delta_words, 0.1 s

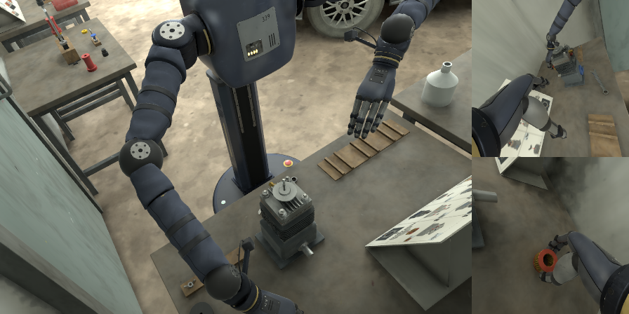R -32 870 262, 0 100 0, 95 0 -32, 45, tips 15 14 125, 24 75 125, 6 74 125, -9 41 58, -21 41 53. L 215 647 667, -14 98 -13, 50 18 85, 96, tips 15 14 122, 21 -109 123, 4 -109 124, -13 -109 121, -28 -107 100. Base. Camera 894, -12 74 66, 99 16 0

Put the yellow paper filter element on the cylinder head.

R right 1 up 9 close 15t501513499i499492499m500495498r499501498l500501498 Lt500500500i500500500r500500500l500500499 B500500500
